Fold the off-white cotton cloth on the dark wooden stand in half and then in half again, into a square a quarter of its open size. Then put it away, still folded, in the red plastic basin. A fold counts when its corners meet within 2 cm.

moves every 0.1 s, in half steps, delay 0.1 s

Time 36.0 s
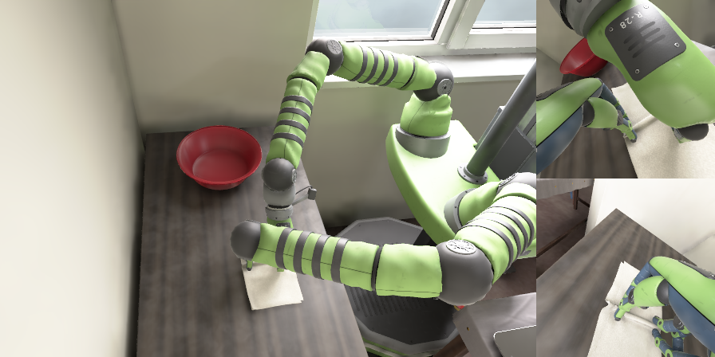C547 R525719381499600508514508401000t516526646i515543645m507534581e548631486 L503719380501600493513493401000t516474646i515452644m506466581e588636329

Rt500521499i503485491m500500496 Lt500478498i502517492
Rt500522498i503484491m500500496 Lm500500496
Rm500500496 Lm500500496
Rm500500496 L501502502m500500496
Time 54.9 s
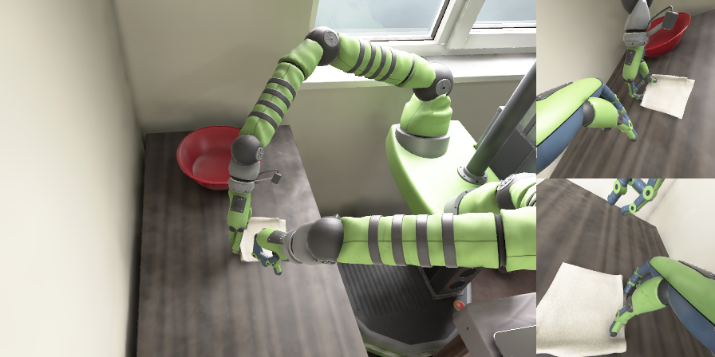C547 R497719398501600506478506403042t516501645i515582643m506533581e546629496 L516693361500600500582500442004t517473646i515441644m506467582e620599325

R502502510502494499500i500507501
R502502510502492499500
Rt499500500i500502501
R502504506t499504501i500495500m500500498
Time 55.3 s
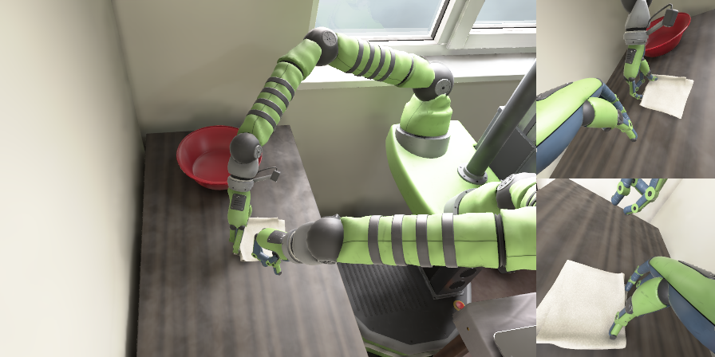C547 R497718399501600506482506402046t516499645i515587644m506533581e546630497 L516693361500600500582500442004t517473646i515441644m506467582e620599325

Rt500509502i501489499m500500496
Rt500513502i501484498m500500496
Rm500500496
Ri500494500m501500496
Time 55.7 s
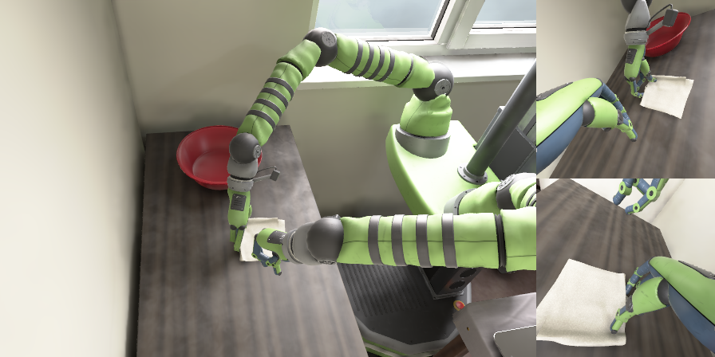C547 R497719399501600506483506402031t516508647i516574642m506534578e546630498 L516693361500600500582500443004t517473646i515441644m506467582e620599325

Rt499505500m501500496
Rt499503500m500500496
Rm500500496
Ri500501501
Rt499501500
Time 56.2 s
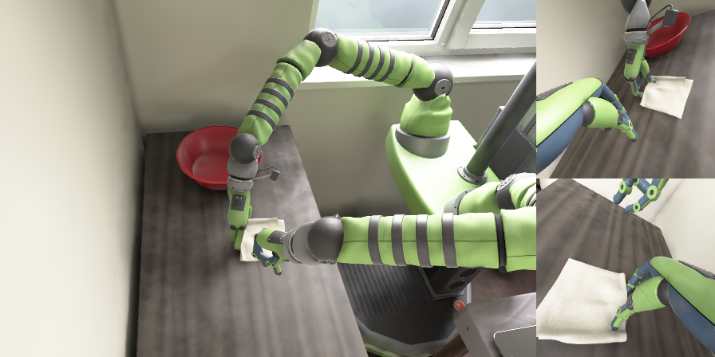C547 R497719400501600506483507402027t516511647i516571643m506535574e546630498 L516693361500600500582500442004t517473646i515441644m506467582e620599325

Rt499495499i499506501m500499501
Rt499488498i499512501m500498505
Rt499486498i499515501m500499506
Ri500514501m500499505
Rt500495499i501512501m500500503
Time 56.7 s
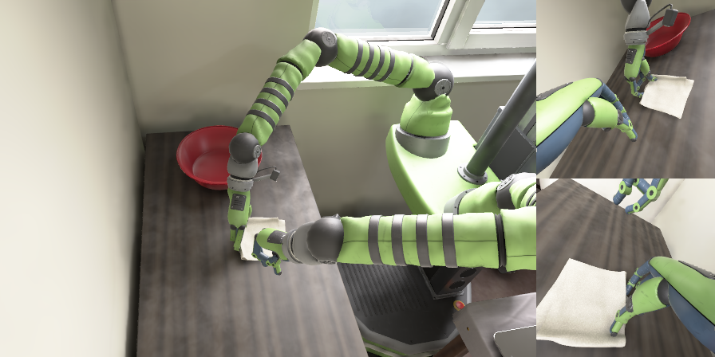C547 R497719400501600506483506402043t515499645i515580643m506533579e546630498 L516693361500600500582500442004t517473646i515441644m506467582e620599325

Ri500510500
Ri500508500
R503502501
R503500501i500504501
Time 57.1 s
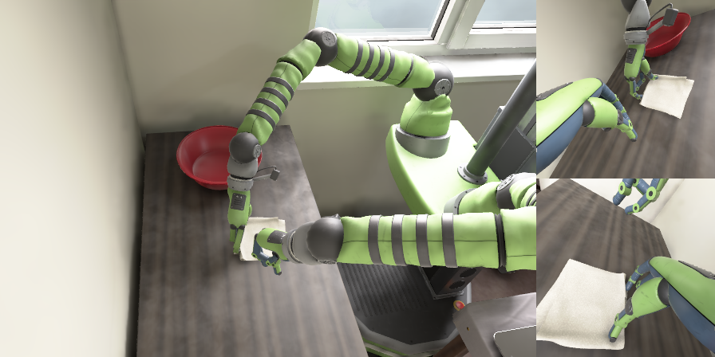C547 R497719400501600506483506402050t515496644i515588643m506533580e546630498 L516693361500600500582500442004t517473646i515441644m506467582e620599325

Ri500503501
R503498501i501502501
Rt500502500i500499500
Rt500506502i500494500m500500498
Rt500509502i500489499m501500496
R501498502
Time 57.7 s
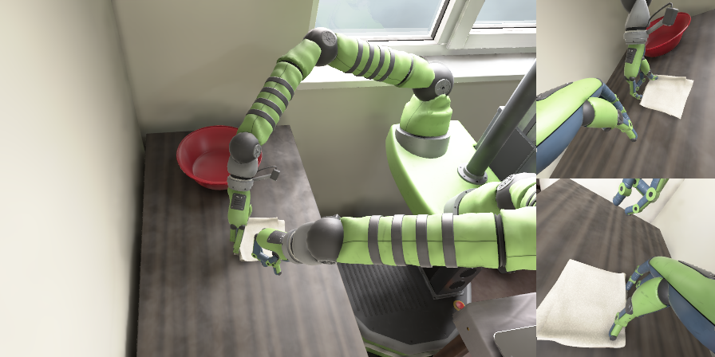C547 R497718399501600506483506402046t515499645i515587644m506533579e546630498 L516693361500600500582500443004t517473646i515441644m506467582e620599325

Rm500500496 Lt499504498
Rt499504500i500497500m500500496
Rt499503500m500500496 Lt499505498
Ri500499501m500500497
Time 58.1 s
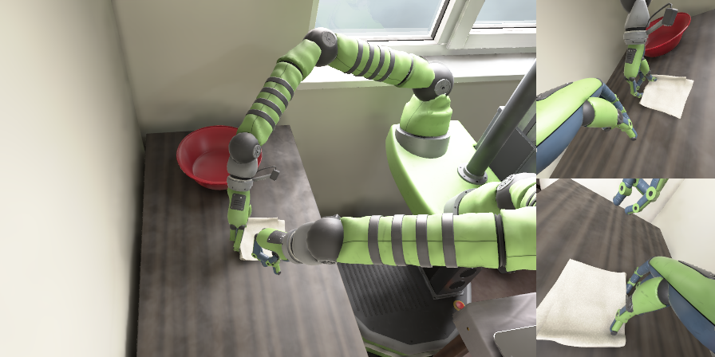C547 R497718400501600507483507402035t516506646i515578643m507534574e546630498 L516693361500600500582500442002t517471646i515441644m506467582e620599325

Rm500500499
Rm500499501
Rt499502500i500499500m500499502 Lt498505499i500502500
R499488498t499507501i500493499 Lt498511499i500496500
R495474493t500514502i501487498m500500499 Lt498516499i500490500
R497462499500498500500t500520502i501482496m500500496 Lt499520498i500485500
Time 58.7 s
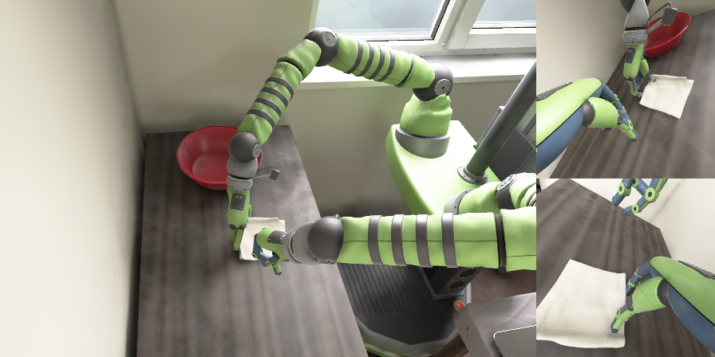C547 R497717399501600507483507402026t516512647i515571643m506535575e546630497 L516693361500600500582500442010t517477647i515437644m506467582e620599325

R504458509498496501500t500519501i501485497 Lt499520497i500485500
R509468516498490501500t500516499i501488497m501500496 L499500507503496497500
R512482519498484501500t499493498i499507503m501498504 L494504516506490493500
R510494513498484501500t498495498i499505504m500497509 L492504518505488491500
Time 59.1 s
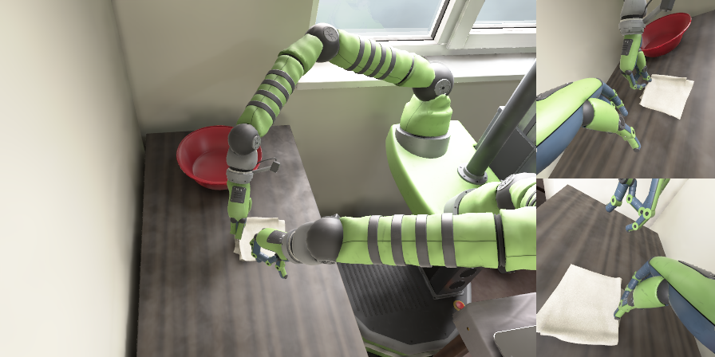C547 R497711401501600506488506401005t517527647i516557640m507536572e547628500 L516693362502600501583499444031t517490646i515422644m506467583e619599325

R506498508t498500499i499503504m500497509 L495502513t499507498
R503498503500496500500t498505500i499493501 Lm500500499
Rt499504500i500495500
Ri500498499
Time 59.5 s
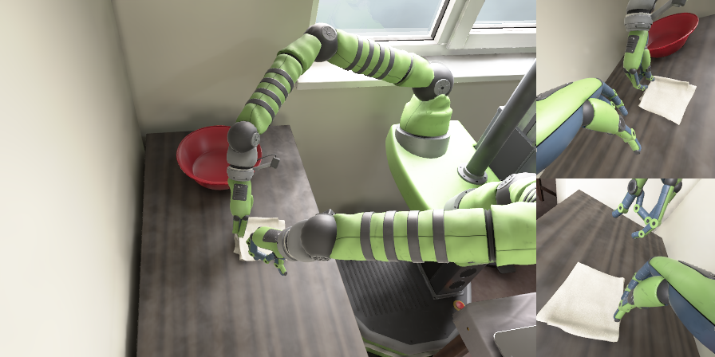C547 R498711401500600506492506400006t516525647i515558644m506534579e546628501 L515694363505600503585497447034t516493646i515422644m506467582e618599327

Rt498504500i500498499m500500501 L502498504t499504499
R505500507498494501500t499502499 L496502510502494495500m501500499
R509502511498486501500t499499499i500501500m500500502 L491506519507488491500
R512506519498480501500t499497499m500500503 L482512529511478485500
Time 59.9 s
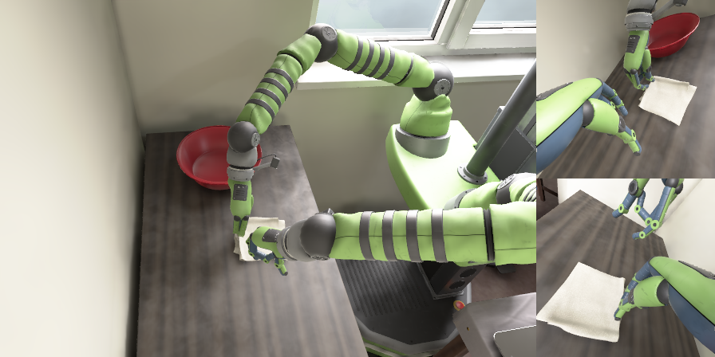C547 R498712402500600505495505400004t517527646i515557643m506534579e546629502 L514694365507600504586496450035t516495646i515422644m506467582e616599328

R513508521497476499500t499496499i500502501 L479516537515472479500
R513508521497476499500 L475520543516468476500t498502500
R511508517497480499500 L474526546517468473500
L471532549518468475500
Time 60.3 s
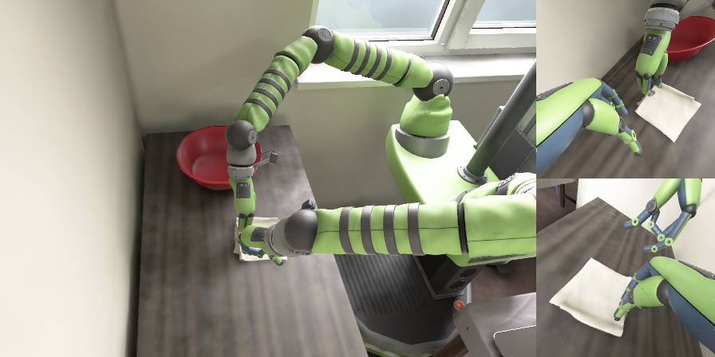C547 R500713405500600504507504400006t517526646i515559644m506534580e545632505 L511697371517598514592489463036t516496646i515422644m507467582e610601331

R504500505500494500500m500500502 L470540554518468475500
L468548559516468476500
Rt499497498 L467554561514468477500
L470550554513474479500
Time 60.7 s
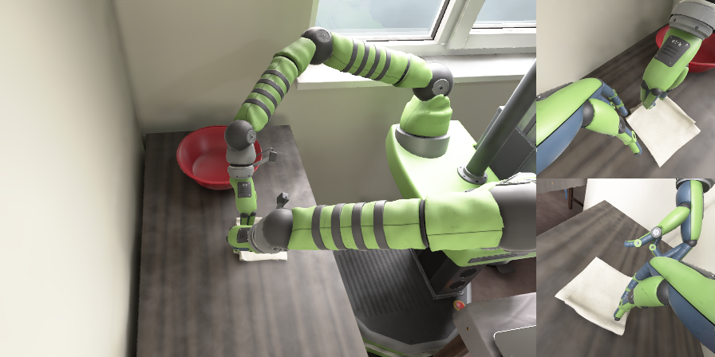C547 R500714405499600504511504401005t517526646i515559644m506534580e544634506 L506705382529591530595476481037t516496646i515422644m507467582e597607338

Rt499496498m499499502 L478540542511480485500
L489524524505488491500
hold
Rm500500501 L500500504500498500500
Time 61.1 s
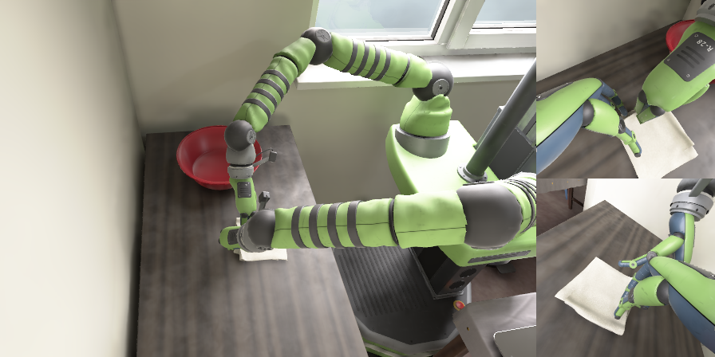C547 R500714405500600504511504401003t517528646i515559644m505534582e544634506 L503711387532587537595470488037t516496646i515422644m507467582e592611341

hold
L501498502
Rt498494499
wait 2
R500502500503500501500 L501504502
R497508499509500501500 L501510502
R494512496509500501500 L500516500
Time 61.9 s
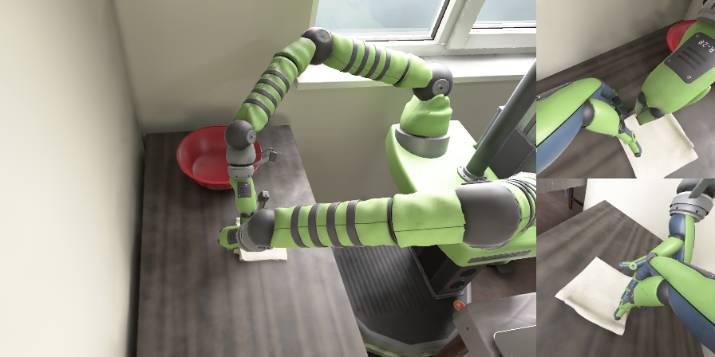C547 R500714405499600505511505401004t517527646i515559644m506534582e544634504 L503711388532587537595470489037t516496646i515422644m507467582e591612341

R494514496 L500518500
R496514500 L503516501
R498512501m501500500 L503512501
R501508502 L503508501
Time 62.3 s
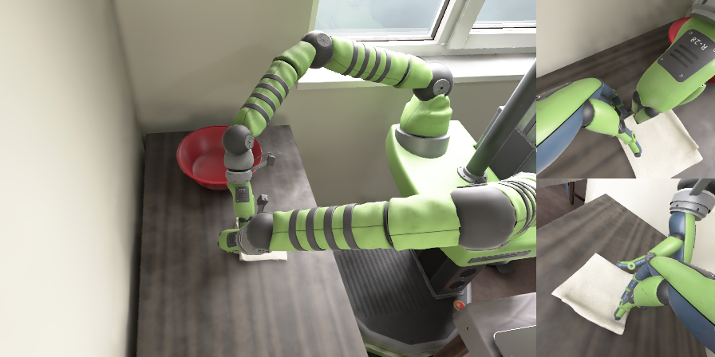C547 R499716405499600508511508401004t517527646i515559644m506534582e544635502 L502714388532587537595470489037t516496646i515422644m507467582e590613341

Rt499496500 L503506501
R503502501 L503504501
R503502501 L503502501
L501502502
